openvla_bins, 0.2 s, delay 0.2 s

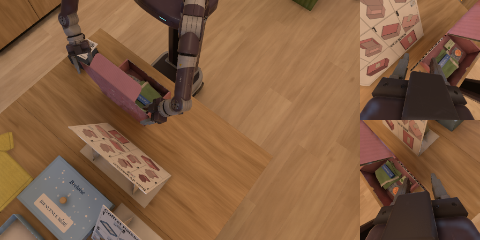R -430 -234 1300, 19 87 46, -96 26 -10, 55. L -151 -20 1227, -70 19 69, 7 -94 33, 56. Base. Camera 1355, 4 -37 -93

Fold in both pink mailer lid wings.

128 128 128 128 128 128 149 128 128 128 127 128 128 147 128 128 128
